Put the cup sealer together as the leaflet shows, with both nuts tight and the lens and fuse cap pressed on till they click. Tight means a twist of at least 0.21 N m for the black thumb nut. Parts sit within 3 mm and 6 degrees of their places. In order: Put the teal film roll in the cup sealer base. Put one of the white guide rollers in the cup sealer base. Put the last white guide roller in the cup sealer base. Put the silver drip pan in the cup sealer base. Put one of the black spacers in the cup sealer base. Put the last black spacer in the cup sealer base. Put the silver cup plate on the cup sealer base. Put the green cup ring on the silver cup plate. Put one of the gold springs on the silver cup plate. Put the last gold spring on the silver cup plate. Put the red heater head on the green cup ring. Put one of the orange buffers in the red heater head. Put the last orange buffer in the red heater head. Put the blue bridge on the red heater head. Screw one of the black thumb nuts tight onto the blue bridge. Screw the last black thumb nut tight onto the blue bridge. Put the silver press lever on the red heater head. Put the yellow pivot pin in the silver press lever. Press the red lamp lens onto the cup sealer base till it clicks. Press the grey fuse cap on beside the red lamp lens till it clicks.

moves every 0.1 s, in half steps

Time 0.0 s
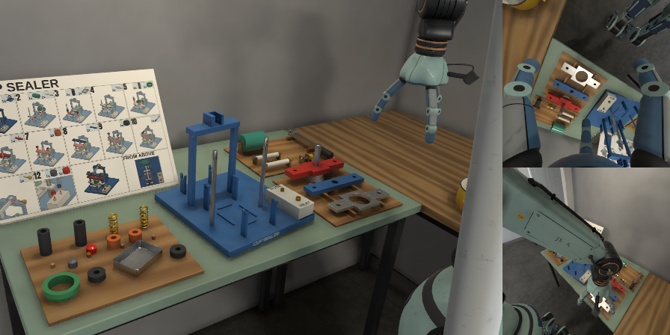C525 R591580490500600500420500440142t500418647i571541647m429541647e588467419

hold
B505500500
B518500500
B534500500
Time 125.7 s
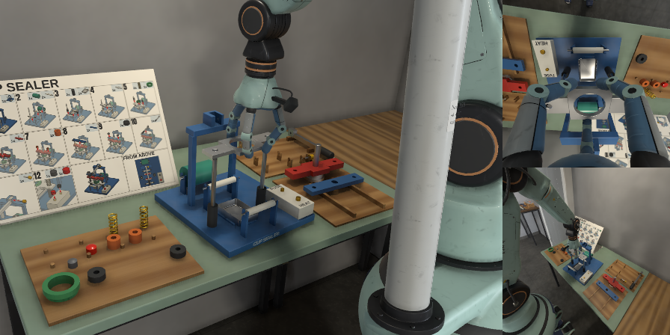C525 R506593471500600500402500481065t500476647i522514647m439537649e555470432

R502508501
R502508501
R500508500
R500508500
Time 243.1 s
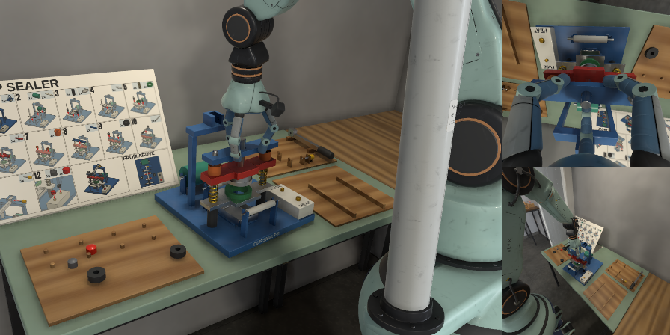C525 R501595475504600507402505479053t500463648i531519645m474516651e550472434

R500500500
hold
hold
R500500500
R500502500
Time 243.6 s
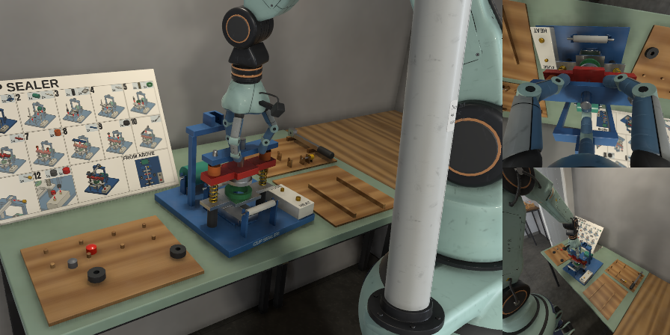C525 R501595475504600507402505479053t500463648i531519645m474516651e550473434

R500504500
R500504500
R500504500
R500506500
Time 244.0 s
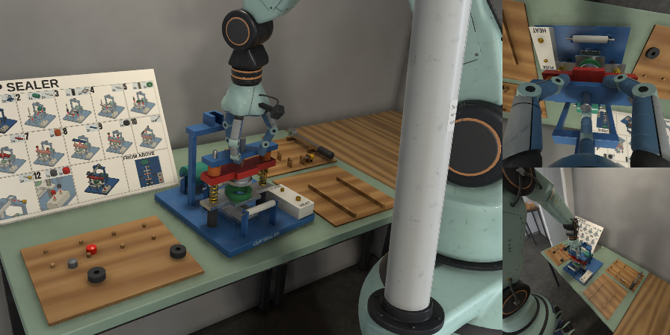C525 R501597475504600507402505479053t500463648i531519645m474516651e549473435

hold
R500502500
hold
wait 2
R500500500i500499501m503498499
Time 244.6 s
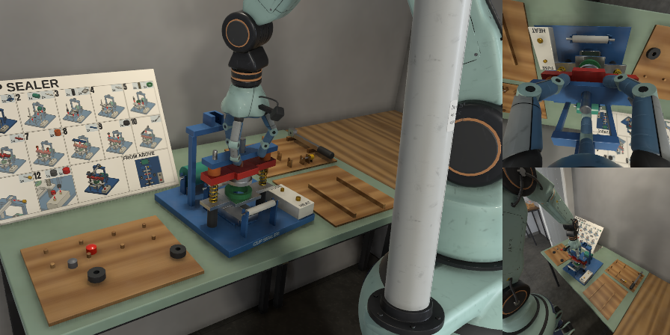C525 R501597475504600507402505479053t500463648i531519645m474516651e549473435

Rt500499500i499500500m501500500
Rt500498500i502501500m498501500
Rt500495500i503503500m496502500
Rt500490499i510506500m489506497
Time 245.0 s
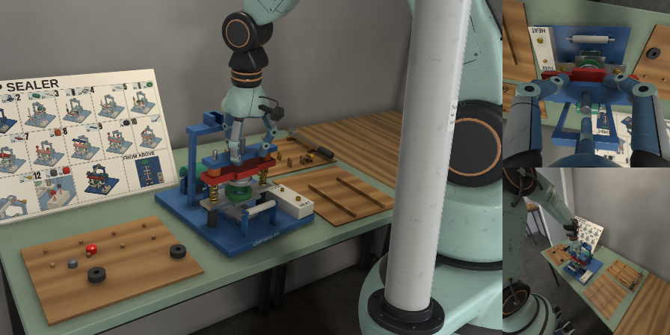C525 R501597475504600507402505479057t500461648i533520646m472517651e549473435

Rt500492499i511506501m486508496
Rt500498499i507503501m490505496
Ri501500500m496502497
Rt500503500i496497500m501499499
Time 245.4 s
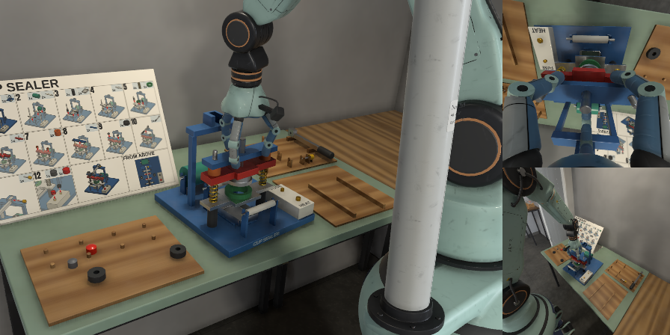C525 R501597475504600507402505479077t500455647i542525647m461523647e549473435

hold
R500498500
R500494500m501499500
R500488500
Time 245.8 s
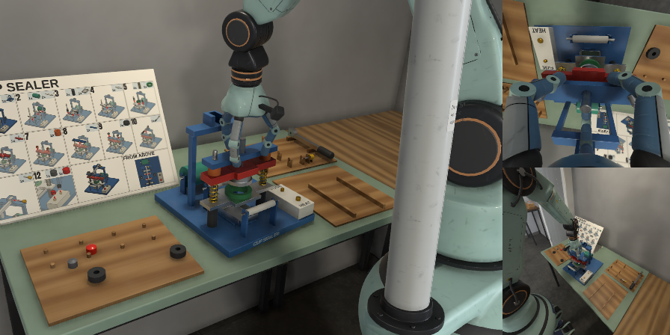C525 R501597475504600507402505479071t500457647i538522647m462522647e549473435

R500484500
R500478500497500501500
R499468502495500502500
R499462502494502504500
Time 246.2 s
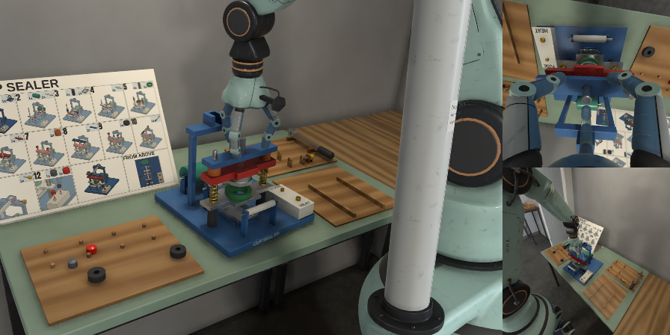C525 R501592475503600505402504479071t500457647i538522647m462522647e552472433

R500464500494502504500
R502468501494502504500
R502476501494502504500
R500486500
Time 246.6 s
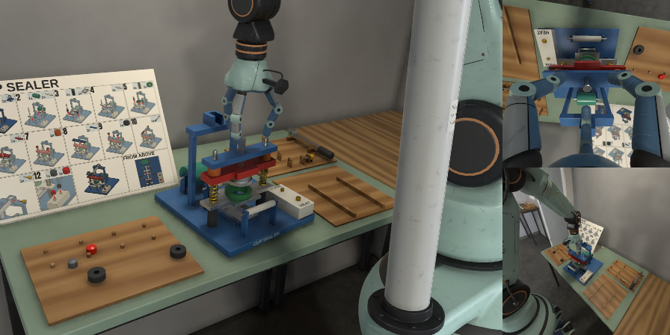C525 R501585475500600500402500480071t500457647i538522647m462522647e555470432

R500494500
hold
hold
R488500488500494500500t500512500i490494500m511494500
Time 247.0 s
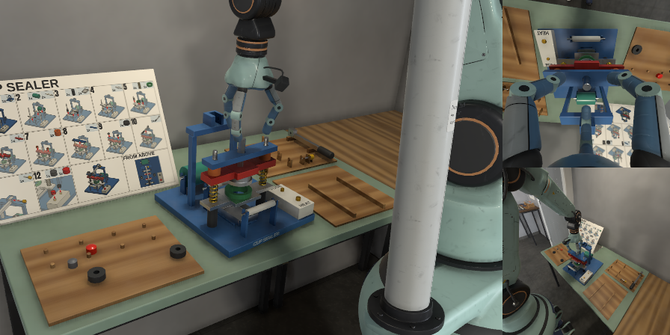C525 R501584475500600500402500480070t500457647i538522647m463522647e556470431

R477500475500486500500
R463500462500480500500t500504500i496498500m503498500
R452498452500474500500t500506498i493496498m507496498
R446498447500470500500t500502500i497498500m502499500
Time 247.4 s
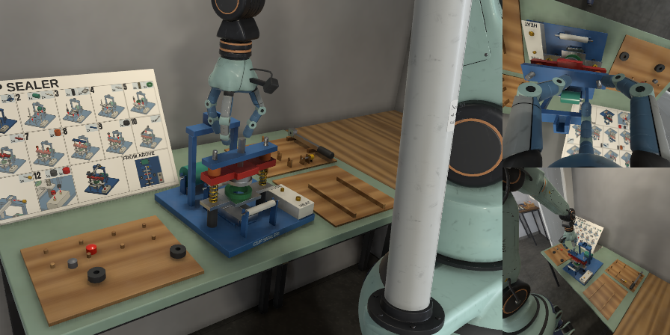C525 R492584466500600500407500464049t500468646i528517646m472516646e553470430

R447500445499468502500t500508498i493496498m509495498
R452508448499466502500t500511497i488493496m513492495
R459512453500468500500t500499500i501500500m499500500
R463520457500468500500i504502502
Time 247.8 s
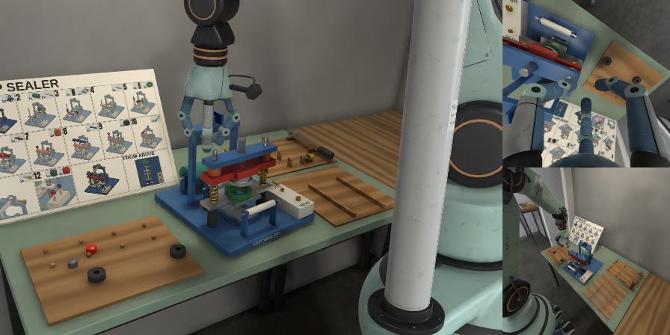C525 R482586455500600501418501442034t500474645i522513644m479512644e548471428

R469526463499468502500
R476530468499468502500
R479536470498468499500
R481540475500468500500
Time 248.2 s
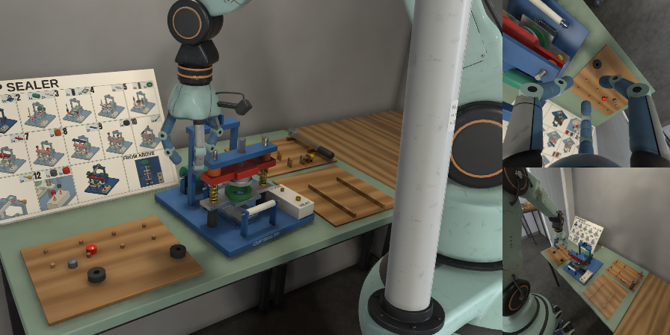C525 R477592448500600500433500426045t500469646i527515647m473515646e541474428

R484544479499468502500
R486546482499468502500
R490548484500468500500
R493552483500468500500
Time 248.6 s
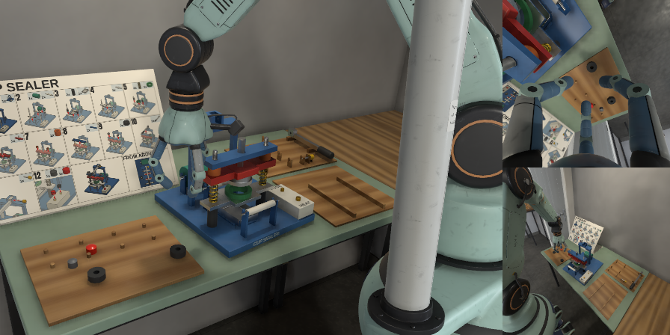C525 R474603444500600500455500411046t500469646i527515647m473515646e534479428

R495554484500468500500
R494562486500468500500
R494570486499472502500
R495578488499480502500
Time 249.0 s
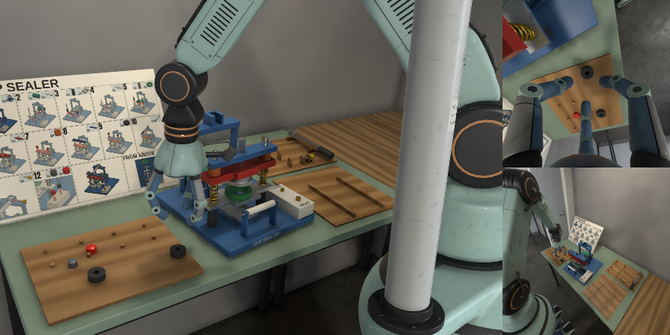C525 R472618440500600500476500403046t500469646i527515647m473515646e526485429

R496578494502488501500
R498568499
R500558500
R500544500
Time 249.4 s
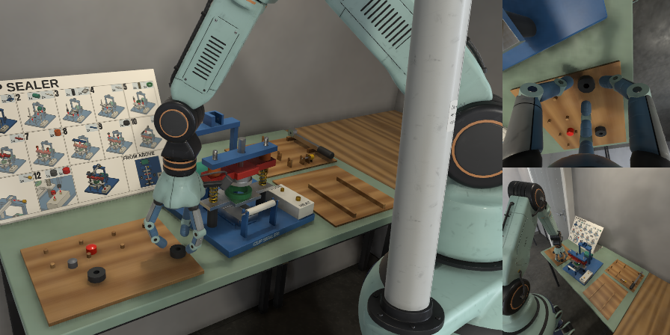C525 R472632440500600500479500402046t500469646i527515647m473515646e517494431

R500530500
R500520500
R500514500
hold
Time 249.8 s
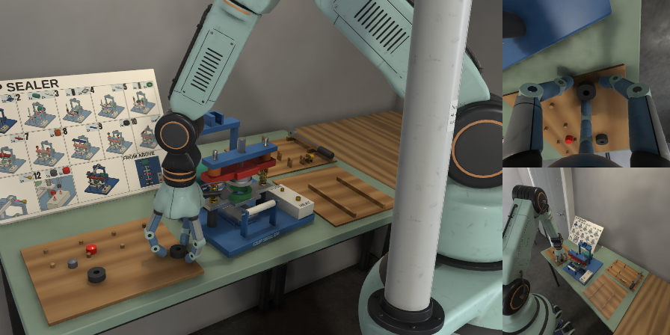C525 R472636440500600500479500402046t500469646i527515647m473515646e514497432

hold
R500500500
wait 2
R498500499
R496500498
hold
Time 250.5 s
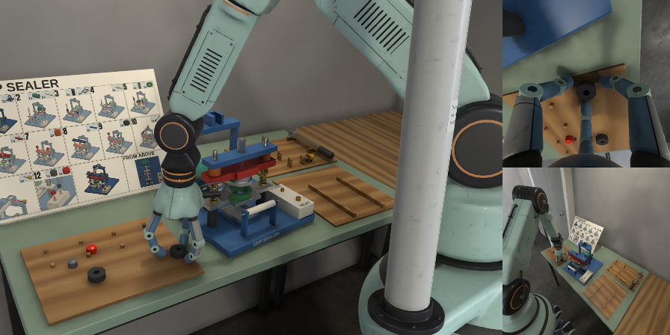C525 R472636440500600501479501402046t500469646i527515647m473515646e514498432

R497498501
hold
R500500500
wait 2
Rt500504500i496498500m504498500
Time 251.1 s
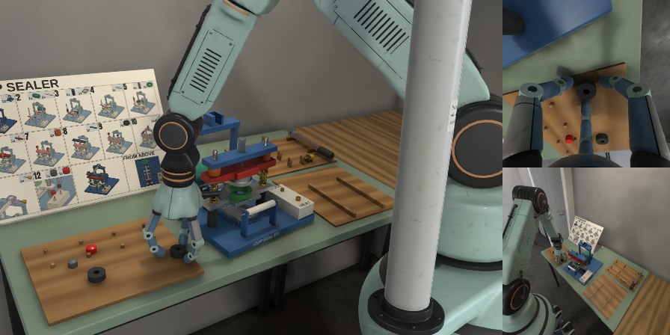C525 R471636440500600501479501402046t500469646i527515647m473515646e514498432

hold
Rt500504500i496498500
Rt500504500i496498500m504498500
Rt500504500i496498500
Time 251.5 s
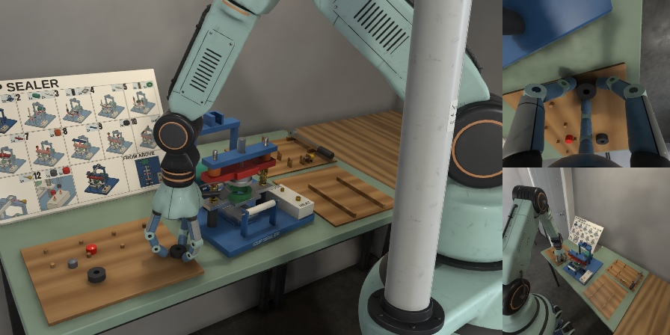C525 R471636440500600501479501402035t500475646i522513647m478513646e514498432

Rt500504500i496497500m504498500
Rt500504500i496497500m504498500
Rt500504500i496497500
Rt500499500i499500500m504498500
Rt500502499i496498498m503498499
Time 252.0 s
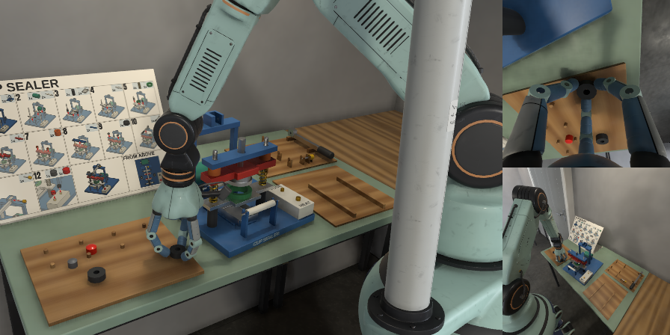C525 R471636440500600501479501402028t500478647i519511647m481511647e514498432

Rt500507497i490494495m509495496
Rt500512495i485491492m513493493
Rt500509496i488493494m511494494
R500496500
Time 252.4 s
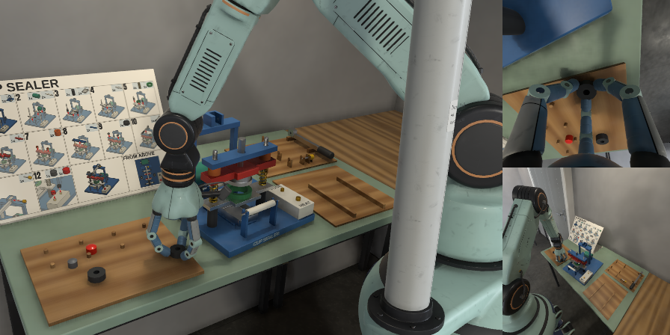C525 R471636440500600501479500402026t500479646i518510646m482510646e514498432

R498484499t500508497m510495495
R499466497500498500500
R499446497500496500500i489493495
R499430497498494499500
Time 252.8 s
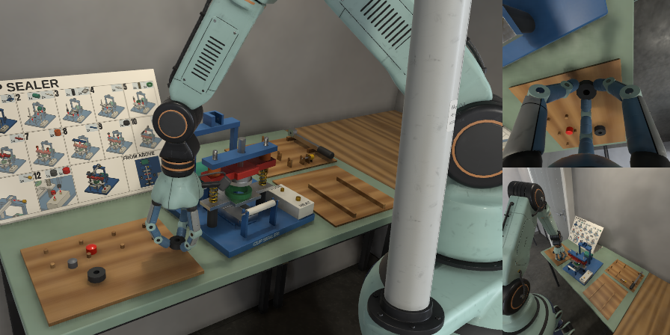C525 R471629440500600501481501402026t500479646i518510646m482510646e518493431

R499422497498492499500
R502416501500488500500t500509496i488493494m511494495
R507418508500482500500t500510496i486492493m512493494
R509420513500476500500t500512495i485491492m514492493
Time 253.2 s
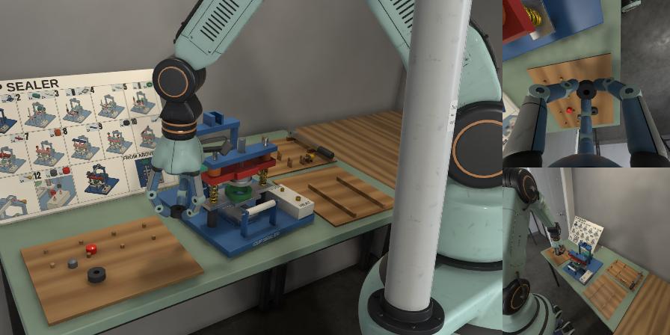C525 R472611440499600500490500400026t500479646i518510646m482510646e528483428

R511430519501470498500i484491492
R511440523499468497500m515492493
R513446524498468499500
R515446523500468500500t500510496i487492494m513493494
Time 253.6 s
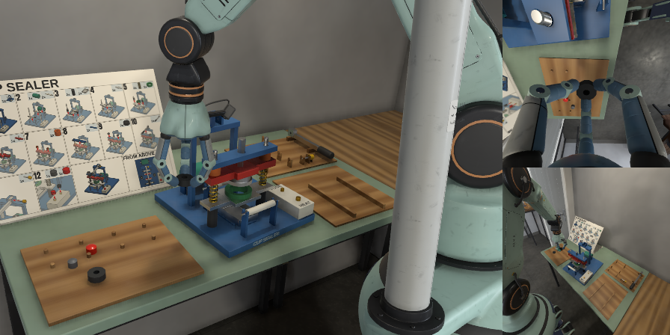C525 R474597444500600500513500401025t500479646i518510646m482510646e537477427

R515444523500468500500t500508497i489493495m510495495
R513446524501470498500
R512452526501470498500
R515462528500468500500
